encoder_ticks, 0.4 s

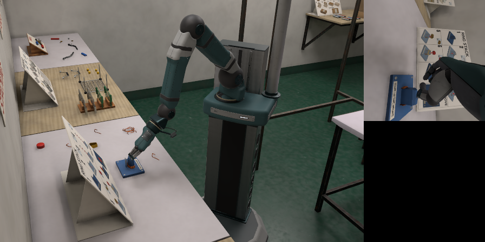R joints 29 36 130 -36 -43, 502 -259 79, 10 -52 -85, 100 7 7, 2, tips 17 34 107, 18 60 108, 6 43 74. Torso joints 705. Base. Camera 1541 435 916, -80 -37 -47, -42 91 2
2379,2461,3522,1633,1558,2,17,34,107,18,60,108,6,43,74,705,0,0,2048

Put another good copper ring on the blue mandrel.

2385,2437,3530,1638,1564,3,17,34,107,18,60,108,7,43,74,705,0,0,2048
